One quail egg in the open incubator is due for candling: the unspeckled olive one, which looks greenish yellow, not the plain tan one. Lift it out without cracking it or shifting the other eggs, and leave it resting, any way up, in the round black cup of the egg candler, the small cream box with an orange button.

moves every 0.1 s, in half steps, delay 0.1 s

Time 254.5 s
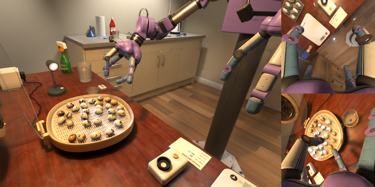C527 R473564410450577460571563531044t500468679i646500657m500532679r354500657 L574534320500600500443500582195t500610679i610500679m500390679r390500679

R479504472513502485500
R477506473515500484500
R477508473515500484500
R477508473515500484500
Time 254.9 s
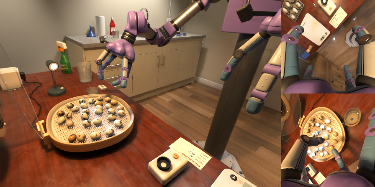C527 R468566405460586469578550537044t500468679i646500657m500532679r354500657 L574534320500600500443500582195t500610679i610500679m500390679r390500679

R477510475514500482500
R477512475514500482500
R480514476515500484500
R482514476515500484500
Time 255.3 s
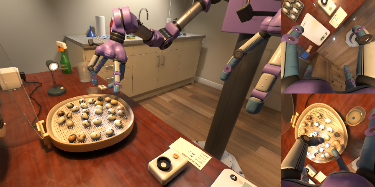C527 R464568400472593478584535542044t500468679i646500657m500532679r354500657 L574534320500600500443500582195t500610679i610500679m500390679r390500679

R482514478515500484500
R485514479515502484500
R487514483515502484500
R490512484513500485500
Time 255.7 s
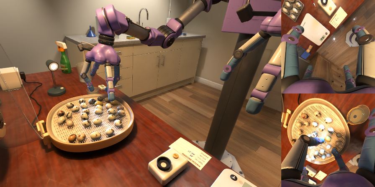C527 R461572395484598488587520545044t500468679i646500657m500532679r354500657 L574534320500600500443500582195t500610679i610500679m500390679r390500679

R490512486513500485500
R493512489511502487500
R496508491510502489500
R499506494508502492500
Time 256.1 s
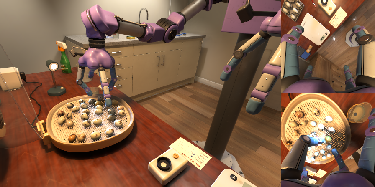C527 R460574393495600496589507545044t500468679i646500657m500532679r354500657 L574534320500600500443500582195t500610679i610500679m500390679r390500679

R501504496504502493500
hold
R500502500502500500500
hold
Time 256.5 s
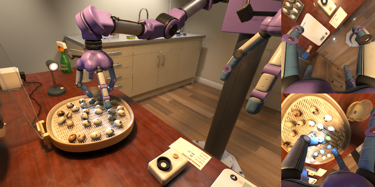C527 R460575393500600500590500545044t500468679i646500657m500532679r354500657 L574534320500600500443500582195t500610679i610500679m500390679r390500679

hold
R500502500t500501500
R500506500t500504498i496500503m500496498r504500503
R498510499501498498500t500501500i499500500m500500501r501500500
